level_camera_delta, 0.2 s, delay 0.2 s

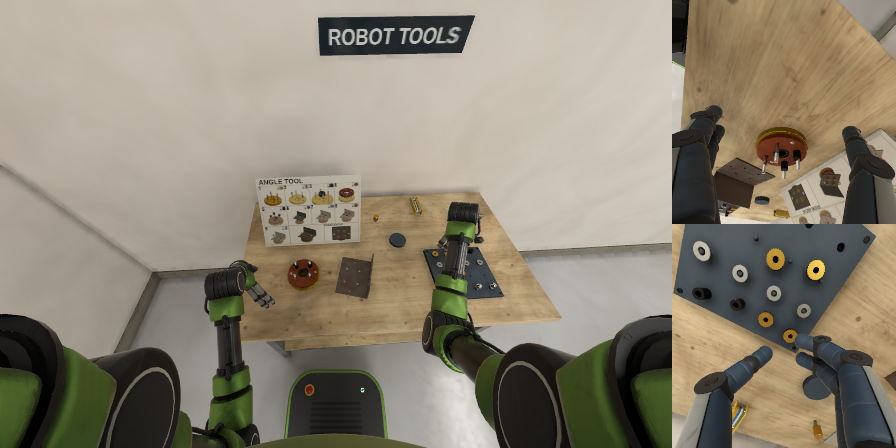R 434 730 479, 0 100 0, -79 0 -62, 24, tips 0 -21 146, 12 20 146, -12 20 147. L -262 749 319, 22 97 13, -50 0 86, 126, tips 0 75 145, 12 -74 147, -12 -74 147. Base. Head 0 52. Camera 846, 0 79 62, 100 0 0

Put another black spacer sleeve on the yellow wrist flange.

R576538506500501500499t500500500i500500500m500500500 B500500500 E500500
